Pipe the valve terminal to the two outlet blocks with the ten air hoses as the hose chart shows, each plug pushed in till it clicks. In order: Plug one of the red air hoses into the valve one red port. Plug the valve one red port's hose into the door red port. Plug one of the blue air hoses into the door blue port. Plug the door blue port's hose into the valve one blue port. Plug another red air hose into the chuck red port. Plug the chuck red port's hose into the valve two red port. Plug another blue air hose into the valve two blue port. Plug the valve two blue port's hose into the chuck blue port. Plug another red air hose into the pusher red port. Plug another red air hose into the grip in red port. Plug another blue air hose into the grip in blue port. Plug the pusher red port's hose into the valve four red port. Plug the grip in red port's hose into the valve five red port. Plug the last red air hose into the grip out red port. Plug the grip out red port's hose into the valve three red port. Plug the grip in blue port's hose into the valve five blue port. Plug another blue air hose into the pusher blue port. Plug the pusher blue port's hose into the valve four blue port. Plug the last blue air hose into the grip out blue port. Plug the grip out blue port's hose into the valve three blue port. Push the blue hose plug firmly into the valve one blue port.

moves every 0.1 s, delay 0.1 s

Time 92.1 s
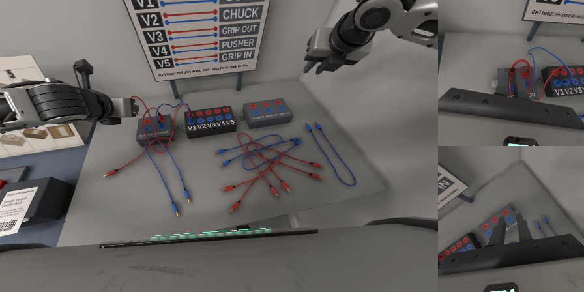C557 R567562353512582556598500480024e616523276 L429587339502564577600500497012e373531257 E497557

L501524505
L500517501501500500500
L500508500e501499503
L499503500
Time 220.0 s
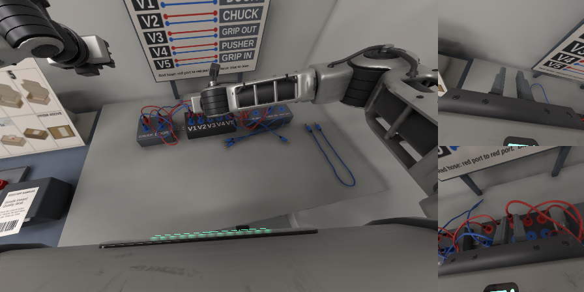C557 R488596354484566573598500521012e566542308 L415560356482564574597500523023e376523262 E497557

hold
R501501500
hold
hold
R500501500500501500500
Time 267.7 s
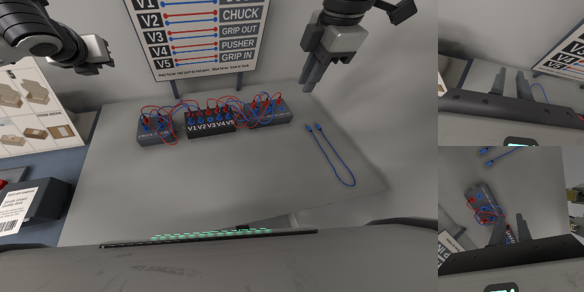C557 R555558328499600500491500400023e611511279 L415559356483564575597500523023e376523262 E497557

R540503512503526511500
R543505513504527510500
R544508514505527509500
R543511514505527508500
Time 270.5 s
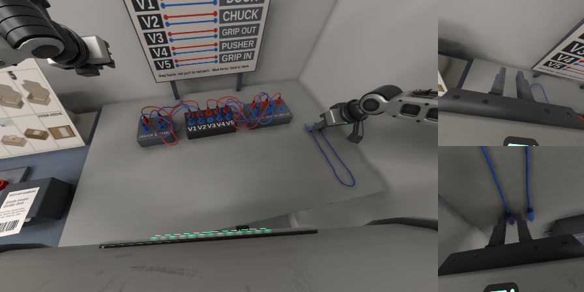C557 R599616343493593537401500483023e623532263 L415560356482564574597500523023e376524262 E497557

hold
R500500500500500500477
hold
hold
hold
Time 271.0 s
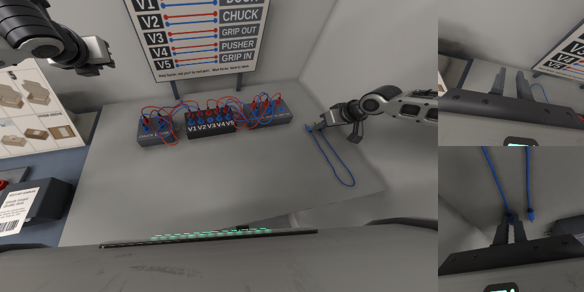C557 R599616343493593537401500483011e623532263 L415560356482564574597500523023e376524262 E497557

R500493500499499500500
R500482499498497500500
R499475499496491499500
R499476497492482497500
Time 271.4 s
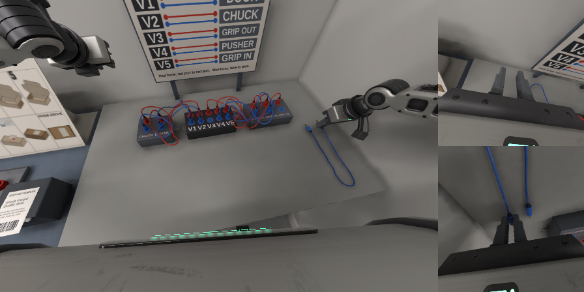C557 R599608343491594531404500473011e623530261 L415560356482564575597500523023e376524262 E497557

R499479497489476495500
R498481497488474495500e493491516 Le500500499
R497482497489474494500
R497482498490475492500
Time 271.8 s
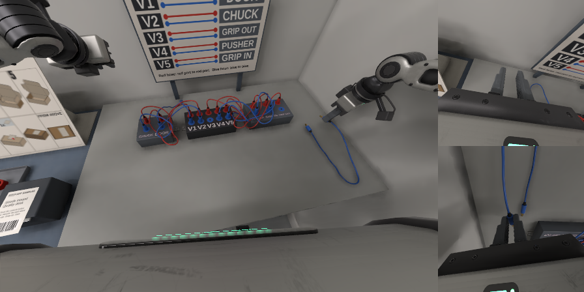C557 R598599341491599511421500438011e621526267 L415560356483564574597500523023e376523262 E497557

R495485498490475491500
R494487499491475490500
R493489500492475490500
R492491500493474489500
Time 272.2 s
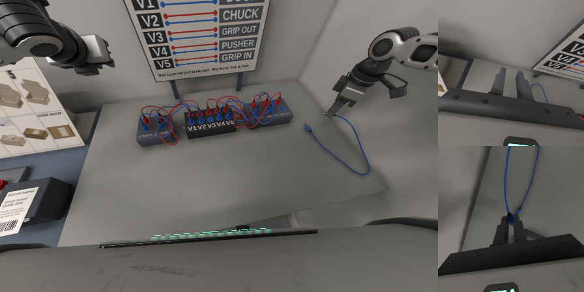C557 R595594341502600498447500416011e616524275 L415559356482564574597500523023e376523262 E497557

R491493501495474489500e489491515
R490494501496475488500
R490494502497475488500
R490494503498475488500
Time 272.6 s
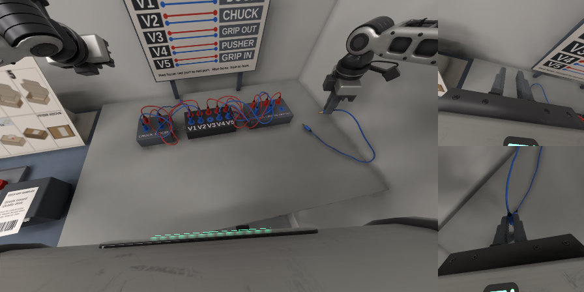C557 R591591342524597497488500401011e612521281 L415559356482564574597500523023e376523262 E497557

R490494504499475487500
R489495505501475487500
R489495505502475488500
R489494506503475488500e495492504
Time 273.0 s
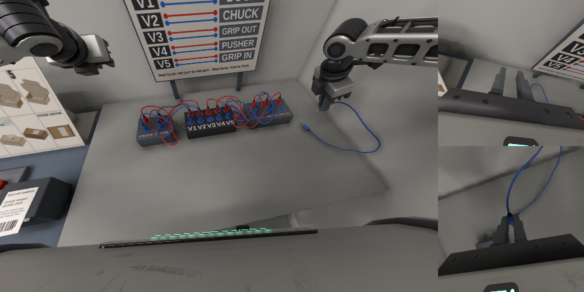C557 R586588344541590511527500404011e609519285 L415559356482564574597500523023e376523262 E497557

R489494506504475488500e496493503
R487494506505475489500e498494501
R487494506506475489500
R487494507507474490500
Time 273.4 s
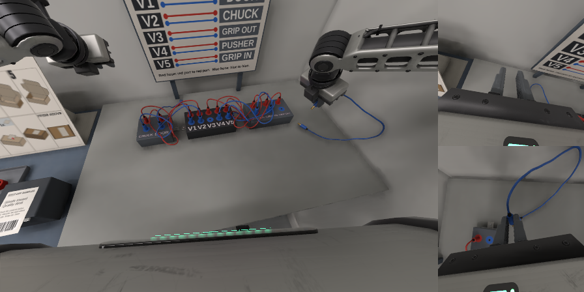C557 R581586346547582533557500418011e607516285 L415560356482564574597500523023e376523262 E497557

R486494507509474491500
R485494507510475492500e508508492
R483494507510475493500e510510490
R482495508510475494500e509509490
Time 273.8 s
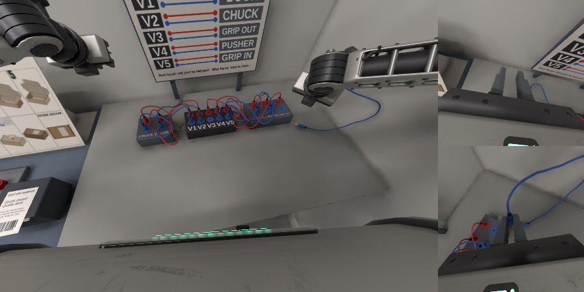C557 R574583350539570561584500446011e611518282 L415559356483564574597500523023e376523262 E497557

R481497510511475495500e511514488
R482500511512474496500
R484505512513474497500
R486510512513475498500e513520483
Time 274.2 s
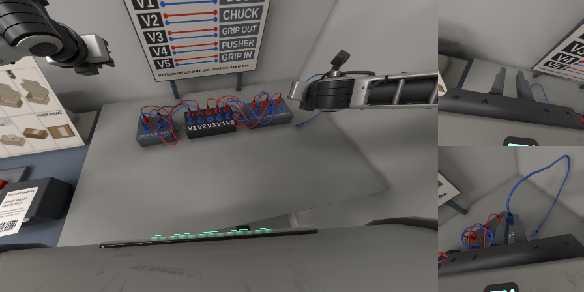C557 R566583354515555582598500483011e616524276 L415559356483564574597500523023e376523262 E497557

R488514512513475499500
R491517511513475501500
R493521507510480501500
R497524504504490501500
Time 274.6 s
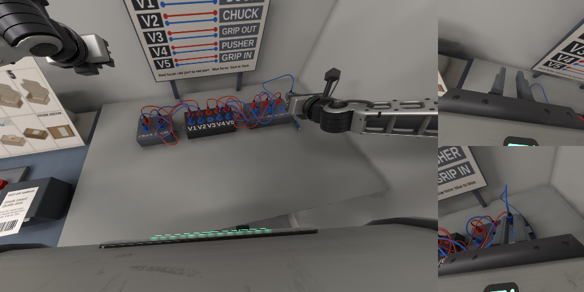C557 R562590359484539591598500517011e619532271 L415559356483564574597500523023e376523262 E497557

R499519503
R500510501500500500500
R501504500
hold
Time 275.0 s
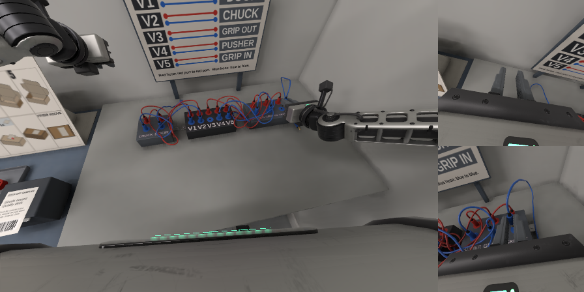C557 R561596359482538591598500520011e618535272 L415559356482564574597500523023e376523262 E497557

hold
hold
hold
hold
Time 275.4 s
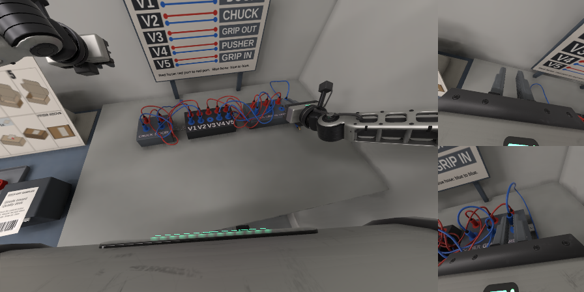C557 R561596359482538591598500520011e618535272 L415559356482564574597500523023e376523262 E497557

hold
hold
hold
R500501500
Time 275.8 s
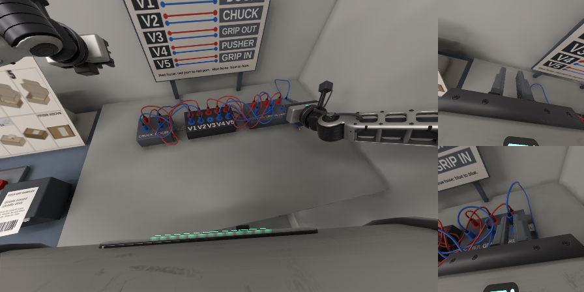C557 R561596359482538591598500520011e618535272 L415559356482564574597500523023e376523262 E497557

R500503500501500500500
R501504499
R501505499501500500500
R501505500
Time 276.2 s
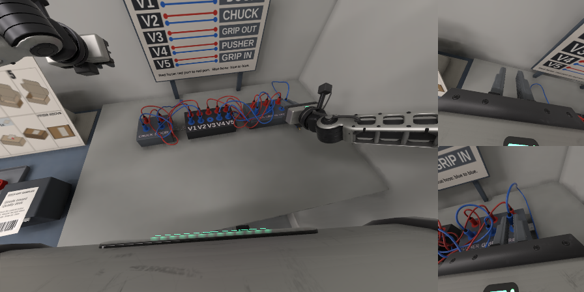C557 R562598359482537591598500520011e618536272 L415559356482564574597500523023e376523262 E497557

R500505500
R500505500
R500506500
R500506500
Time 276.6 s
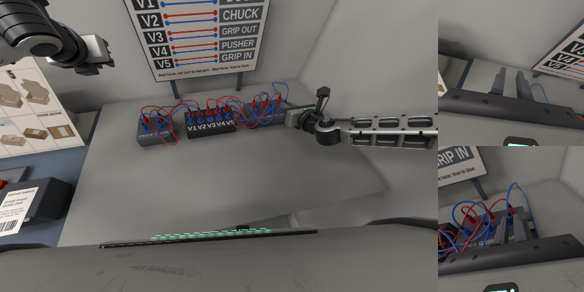C557 R562600359482537591598500520011e617537273 L415559356482564574597500523023e376523262 E497557

R500507499
R500507499
R500508499
R500509499
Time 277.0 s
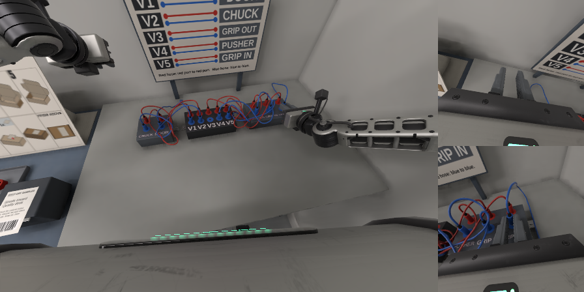C557 R562601359482536592598500520011e617538274 L415559356482564575597500523023e376523262 E497557

R500511499
R500512499
R500513499
R500513499 L500500501
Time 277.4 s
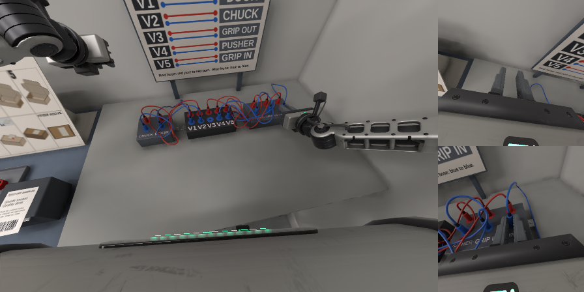C557 R562603360482535592598499519011e616539274 L415559356483564575597500523023e376523262 E497557

R500515499
R500501500498500500500
hold
hold
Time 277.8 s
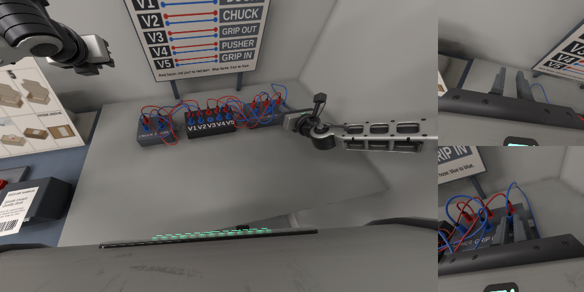C557 R562603359482535592598500519011e616539273 L415560356482564574597500523023e376523262 E497557

hold
hold
hold
R499499499498499500500
R499498499
